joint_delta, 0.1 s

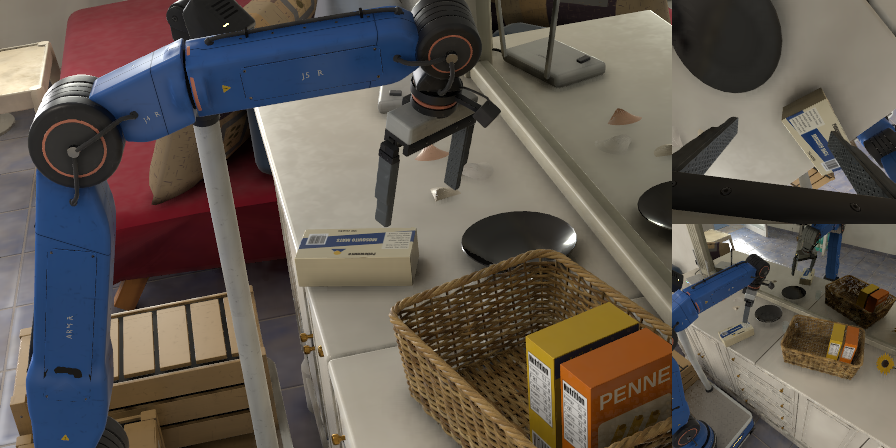R joints -84 8 79 14 102 -125, 267 503 958, -25 -14 -96, 51 -86 0, 128. Camera 1676 228 1718, -87 9 -48, 17 98 -12

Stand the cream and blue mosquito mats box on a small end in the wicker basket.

R490510493468551311500
